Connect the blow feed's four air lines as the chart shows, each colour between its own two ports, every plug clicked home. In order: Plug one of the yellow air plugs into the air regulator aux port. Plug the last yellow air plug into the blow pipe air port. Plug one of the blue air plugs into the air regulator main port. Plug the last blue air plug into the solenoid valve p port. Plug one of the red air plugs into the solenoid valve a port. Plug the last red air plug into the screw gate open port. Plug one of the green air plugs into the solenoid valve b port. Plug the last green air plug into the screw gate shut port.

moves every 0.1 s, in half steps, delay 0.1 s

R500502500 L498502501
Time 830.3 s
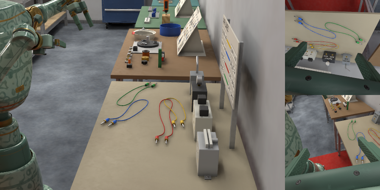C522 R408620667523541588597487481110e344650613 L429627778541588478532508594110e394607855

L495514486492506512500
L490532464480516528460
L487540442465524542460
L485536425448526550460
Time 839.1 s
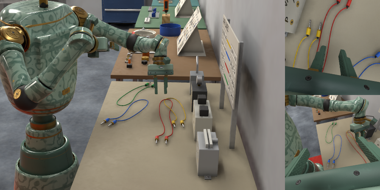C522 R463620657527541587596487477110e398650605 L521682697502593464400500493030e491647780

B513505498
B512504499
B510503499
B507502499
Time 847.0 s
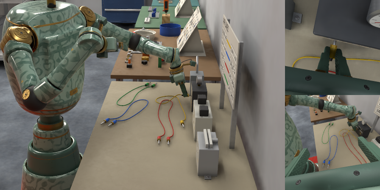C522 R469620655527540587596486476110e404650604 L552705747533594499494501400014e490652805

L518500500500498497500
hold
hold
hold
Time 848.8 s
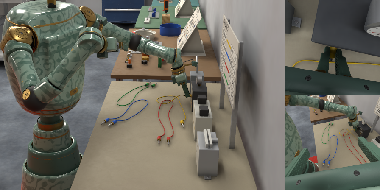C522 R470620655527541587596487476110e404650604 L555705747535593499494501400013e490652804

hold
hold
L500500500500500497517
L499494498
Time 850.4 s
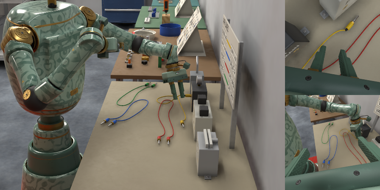C522 R470620655527541587596487476110e404650604 L540695709516593466409501459030e494653788

L478528429498554501500
L484536442499532498500
L489524467499516498500
L496510490
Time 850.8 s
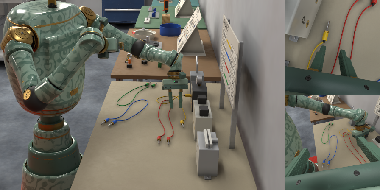C522 R470620655527541587596487476110e404650604 L535701694502592462400499493030e494655775

hold
hold
hold
hold
L508508493493480498517
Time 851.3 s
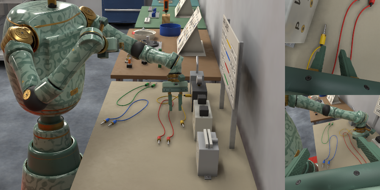C522 R470620655527540587596487476110e404650604 L535701694502592462400500494030e494655775

L514514485483460496500
L517516483476448494500
L520516483474442491500
L521524479478446490500
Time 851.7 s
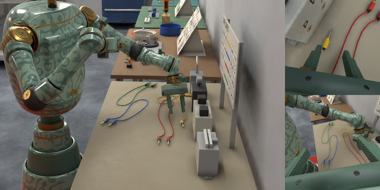C522 R470620655527540587596487476110e404650604 L539704691518587453407500464047e490661779

L520532477482456489500
L514536482491476492500
L508536491
L503530497499498498500
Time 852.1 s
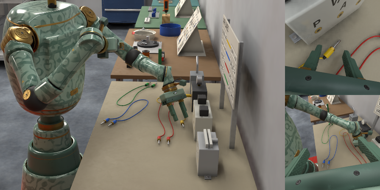C522 R470620655527540587596487476110e404650604 L542710687535580452419500442047e487666776

L499522498499498498460
L499514498500500500460
L500506500500500500460
L501506502500500500485
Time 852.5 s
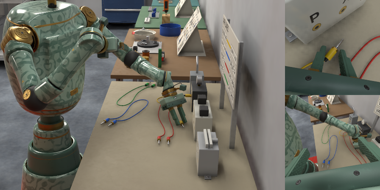C522 R470620655527541587596487476110e404650604 L543714686536580451419500441014e486667775

L498504501
L483496499
L465488496
L449486494
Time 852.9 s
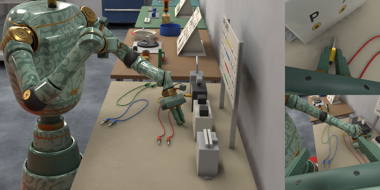C522 R470620655527540587596487476110e404650604 L540713686536580451419500441014e485668777

L440494492
L437500492
L435500490
L437502492
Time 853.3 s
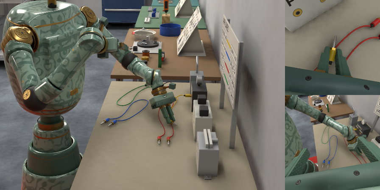C522 R470620655527540587596487476110e404650604 L527711684536580451419500441014e481672779

L437504492
L445510492
L457516493500500500528
L476512497
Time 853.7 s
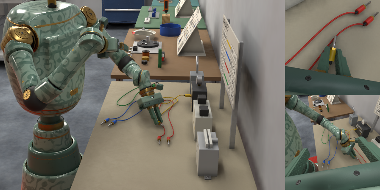C522 R470620655527540587596487476110e404650604 L514713682536580451419500441014e476676779

L492504499
hold
L497500503501502502500
L491484514505512503500
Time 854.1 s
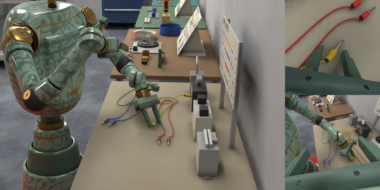C522 R470620655527540587596487476110e404650604 L512713682535580451419500441042e476676779

L484468522510526505500
L489464523518546508500
L499470520526560512488
L510474518525560510500
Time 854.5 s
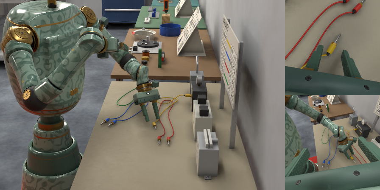C522 R470620655527540587596487476110e404650604 L510707687520586453407501464041e485668782

L515476514522550507500
L511486509514530504500
hold
hold
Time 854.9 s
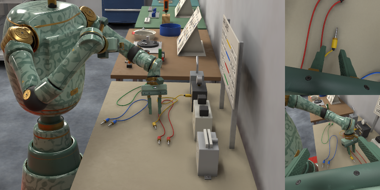C522 R470620655527540587596487476110e404650604 L512703689503592462400500493030e490661779

hold
L494526490500494500500
L490548480500488500500
L493550480
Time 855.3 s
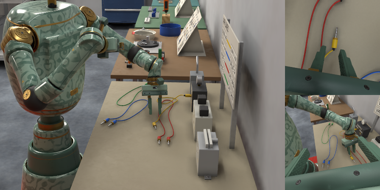C522 R470620655527541587596487476110e404650604 L512707688503592462400500490030e488664777

L497542484500496500500
L501532489
L501522492
L500512497
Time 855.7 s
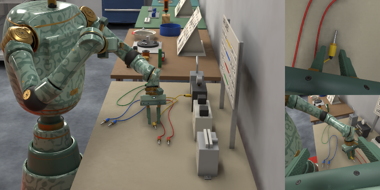C522 R470620655527541587596487476110e404650604 L511714684504592462401500487030e486666774

hold
hold
L499506498500500500470
hold
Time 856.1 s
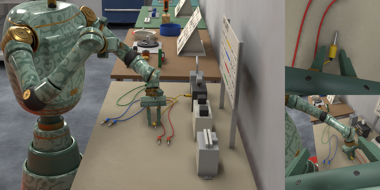C522 R470620655527541587596487476110e404650604 L511714684505592462401500487027e486666774

hold
hold
L500502500
L500474503
L502442509500496500500
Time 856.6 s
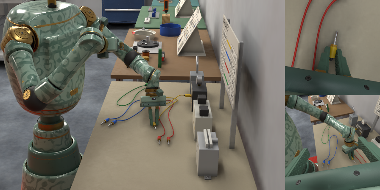C522 R470620655527540587596487476110e404650604 L511712684505592462401500487013e487666774

L509432537500488500500
L515442566500480500500
L521464588500470500500
L523486599501460502500
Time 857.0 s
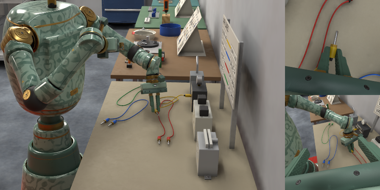C522 R470620655527540587596487476110e404650604 L515700697511592463404501472013e490661786

L523498602501458502500
L524500604500456500500e482488585
L524500606500456500500e478484584
L524502606501456502500
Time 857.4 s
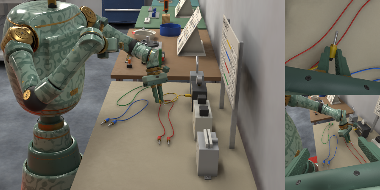C522 R470620655527540587596487476110e404650604 L519699719522592468418500442013e486658806

L524502604500458500500
L523502602500458500500
L522500603502458499500
L523500605502456499500
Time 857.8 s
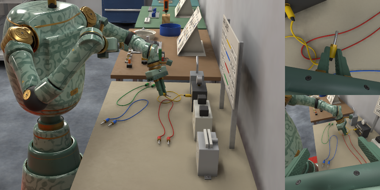C522 R470620655527540587596487476110e404650604 L525699742531592477441500419014e480650822

L523502605501456502500
L524500604501458502500
L523500605500458500500
L524504604500458500500
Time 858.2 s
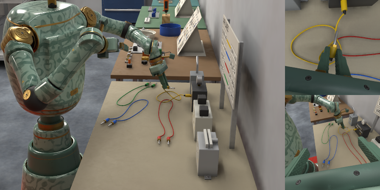C522 R470620655527540587596487476110e404650604 L530699765536592489471500404014e474639834

L533510599502464499500
L544518587502472499500
L553528555500482500500
L555534523500492500500
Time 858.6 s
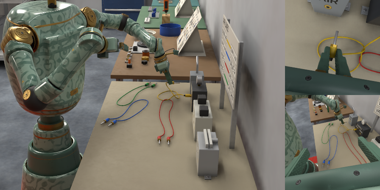C522 R470620655527540587596487476110e404650604 L539703783538592497492500400014e472634837

L535524507
L511508501502500499500
hold
hold
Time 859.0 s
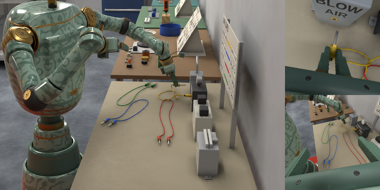C522 R470620655527541587596487476110e404650604 L544705784538592498494500400014e473638835

hold
L514502509500498500500
L524502519
L525502513
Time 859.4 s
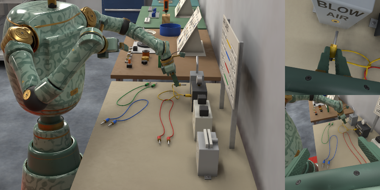C522 R470620655527541587596487476110e404650604 L546705786538592498494500400014e473638835

L520502504500500500500
L516502500
L513502499
L513500499
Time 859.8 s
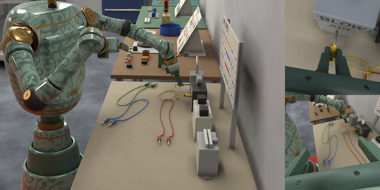C522 R470620655527541587596487476110e404650604 L550705786538593498494500400014e475640833

L511500501
hold
L502502499
hold
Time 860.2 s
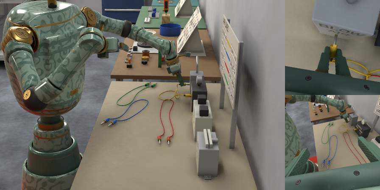C522 R470620655527541587596487476110e404650604 L552705786538592498494500400014e475641832

hold
L510500499
L520500498
L524500497500500500500
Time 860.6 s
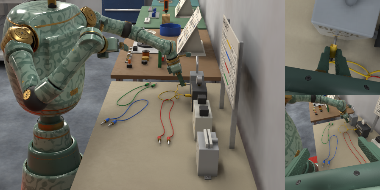C522 R470620655527541587596487476110e404650604 L554705786537593498494500400014e476642830

L524502497
L518502500
hold
L513502499
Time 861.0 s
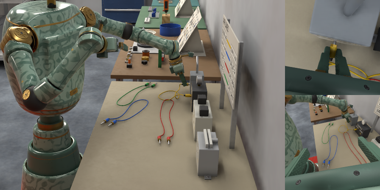C522 R470620655527540587596487476110e404650604 L556705786537593498494500400014e478643829

hold
hold
L513502499
L520502498
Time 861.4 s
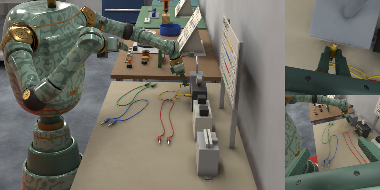C522 R470620655527540587596487476110e404650604 L557705786537593498494500400014e478644828

L521502497
L517502498
hold
hold
L506502500
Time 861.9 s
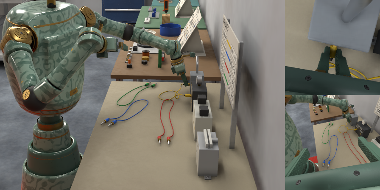C522 R469620655527540587596486476110e404650604 L557705786536593498494501400014e479644827

L497502500
L494502500
hold
hold
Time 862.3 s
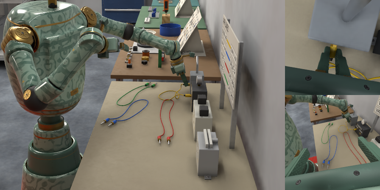C522 R470620655527541587596487476110e404650604 L557705786538593498494500400014e478643828

hold
L499500498500500500516
L499496498
L486470496
L469448492
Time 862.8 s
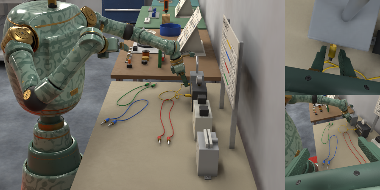C522 R470620655527541587596487476110e404650604 L557704785538593498495500400030e477642829

L450452470500508500500
L434470443500518500500
L428486427500534503500
L427498420500546503500
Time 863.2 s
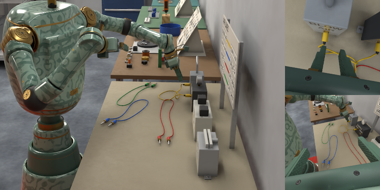C522 R470620655527540587596487476110e404650604 L545695777538592495485500401030e475637833

L426504419500554503500
L426506419501558502500
L426506416500560500500
L425506417498560501500
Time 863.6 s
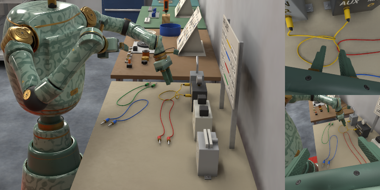C522 R470620655527541587596487476110e404650604 L529695759532593481446501416030e476640832

L426504419500560503500
L426504421500560503500
L426504421498558501500
L426504421500558500500
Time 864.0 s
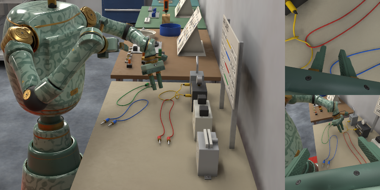C522 R470620655527541587596487476110e404650604 L513695741519593468414500448030e479647826

L424504423500558500500
L424504423498558501500
L424504423500558503500
L424504423501558502500
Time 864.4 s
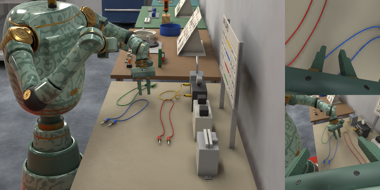C522 R470620655527541587596487476110e404650604 L497696724504593463400500490030e484655813

L424504423500558500500
L426506424500558500500
L427510426500550500500e510530411
L430516429500540500500e500532412
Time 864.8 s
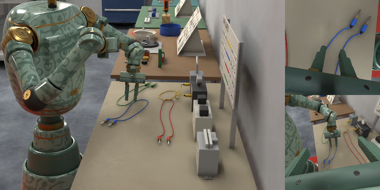C522 R470620655527541587596487476110e404650604 L481697707488593466406500534030e487661794

L440530438500526500500
L456538450500512500500
L476526473498504501500
hold
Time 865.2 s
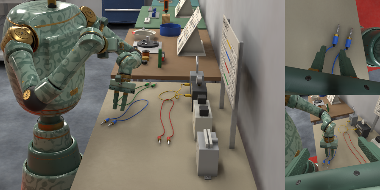C522 R470620655527541587596487476110e404650604 L469703694482593469413500549030e485667782

hold
hold
hold
hold
L492526497
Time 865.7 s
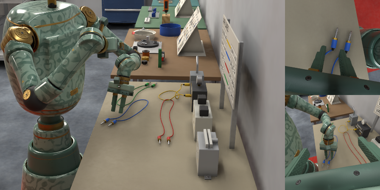C522 R470620655527540587596487476110e404650604 L469703694482593468413500549030e485667782

L484548490
L485548489
L491538489
L493530492
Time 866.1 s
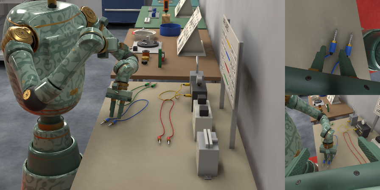C522 R470620655527540587596487476110e404650604 L466711692481593468413500549030e481672781

L495522494
L497512497
hold
hold
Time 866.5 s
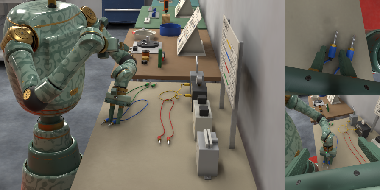C522 R470620655527541587596487476110e404650604 L466715691482593468413500549029e480673780

L500504500500500500471
hold
hold
hold
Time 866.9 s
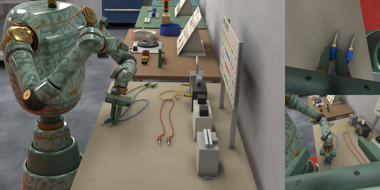C522 R470620655527541587596487476110e404650604 L466715691482593468413500549013e480673780

L500486500
L503452500500496500500
L522434510500480500500
L551438527500458500500e526470530
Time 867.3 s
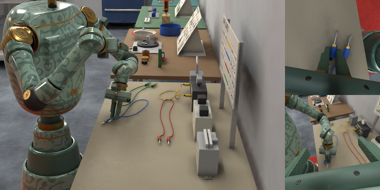C522 R470620655527540587596487476110e404650604 L468706692484593467410500543013e484669781

L572456540500440500500e517474546
L581480546500430500500e508480552
L585494548500426500500e502484551
L585500548500424500500e500486545
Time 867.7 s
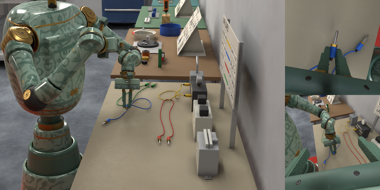C522 R470620655527540587596487476110e404650604 L485699701502593463400500494013e485665792

L586500550500424500500e499486538
L586500552502424499500
L583502552502424499500
L583502552500424500500
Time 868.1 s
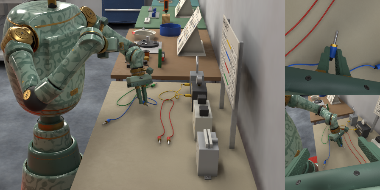C522 R470620655527540587596487476110e404650604 L504699712522593471420500440013e485662799

L583502552500424500500
L583502552502424499500
L585508551502426499500
L588514545502430499500
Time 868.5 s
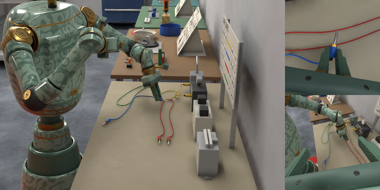C522 R470620655527541587596487476110e404650604 L523700724534593488466500406014e487660800

L586522534502446499500
L578532516499470498500
L555528505499488498500
L523514499
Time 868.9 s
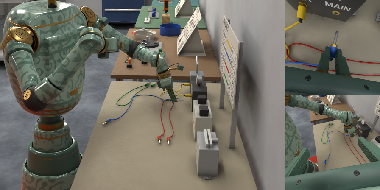C522 R470620655527541587596487476110e404650604 L539705729536593498493500400014e488660795

hold
hold
L498502501500500500500
hold
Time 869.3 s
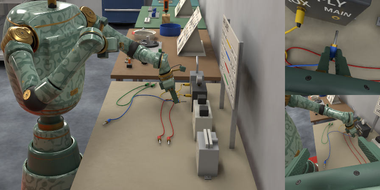C522 R470620655527541587596487476110e404650604 L540705729537593498493500400014e488660795

hold
hold
hold
L514502507
